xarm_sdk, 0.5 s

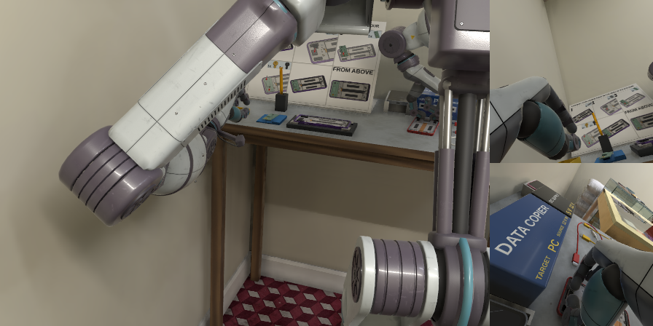R 729 -114 827, -1 -1 -100, -31 -95 1, 0, tips 25 43 133, 27 73 135, 9 55 81. L 519 407 887, 88 -31 -36, -41 -10 -91, 0, tips 22 -45 154, 25 -71 155, 9 -55 93. Base. Camera -817 214 1254, 92 13 -37, 15 -99 3
right.set_servo_cartesian([729.4, -113.5, 827.2, 179.6, 0.3, -18.2])
right.set_gripper_position(2)
right.move_thumb(24.5, 43.4, 133.0)
right.move_index(27.4, 73.0, 135.1)
right.move_middle(8.9, 55.2, 81.2)
left.set_servo_cartesian([519.0, 406.6, 887.3, -111.6, -12.6, -104.7])
left.set_gripper_position(0)
left.move_thumb(22.0, -45.3, 153.7)
left.move_index(24.6, -70.9, 155.0)
left.move_middle(8.6, -54.5, 92.6)
base.move(0.0, 0.0, 0.0)

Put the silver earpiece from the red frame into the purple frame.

right.set_servo_cartesian([729.7, -113.2, 831.6, 179.6, 0.3, -18.2])
right.set_gripper_position(0)
right.move_thumb(25.0, 46.4, 131.8)
right.move_index(27.8, 70.2, 133.9)
right.move_middle(8.9, 55.2, 81.3)
left.set_servo_cartesian([518.9, 406.6, 887.2, -111.6, -12.6, -104.7])
left.set_gripper_position(4)
left.move_thumb(21.8, -45.4, 153.7)
left.move_index(24.4, -70.8, 155.6)
left.move_middle(8.6, -55.1, 92.7)
base.move(0.0, 0.1, 0.0)
